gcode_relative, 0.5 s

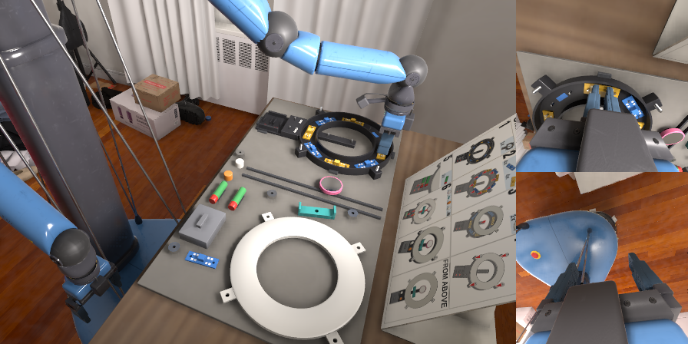R 136 -214 553, 0 0 -100, 0 -100 0, 94. L 628 418 793, 1 -1 -100, 9 -100 1, 13. Base. Camera 658 -408 1393, -32 65 -69, 88 47 3

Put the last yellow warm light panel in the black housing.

T2 G91 G1 X0.0 Y0.0 Z0.0 A0.0 B0.0 C0.0 S27.7
